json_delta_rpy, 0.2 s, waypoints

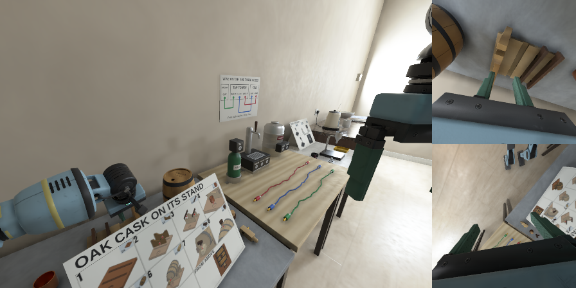R 355 -247 438, 0 0 -100, 0 100 0, 110. L 634 320 125, 33 21 -92, -69 72 -9, 40. Base. Camera 182 0 565, 94 0 -34, 0 -100 0

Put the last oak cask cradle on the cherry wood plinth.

{"right": {"position": {"x": -0.4, "y": 0.1, "z": 0.7}, "rotation": {"roll": 0.0, "pitch": 0.1, "yaw": 0.0}}, "left": {"position": {"x": 31.6, "y": -3.8, "z": -31.8}, "rotation": {"roll": 4.5, "pitch": 1.2, "yaw": -4.5}}, "base": {"forward": 0.4, "left": -0.4, "turn_left": 0.0}}
